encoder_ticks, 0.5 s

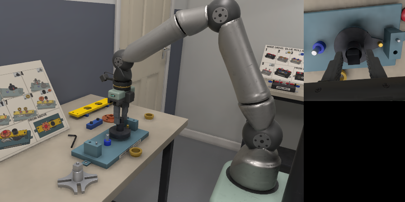R joints -4 22 -1 104 1 55 5, 530 30 953, 0 0 -100, -3 -100 0, 40. Torso joints 464. Camera 52 833 1360, 38 -86 -33, -90 -43 8
2001,2295,2038,3227,2055,2670,2102,40,464

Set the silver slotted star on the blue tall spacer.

1982,2268,2043,3195,2052,2729,2127,43,464
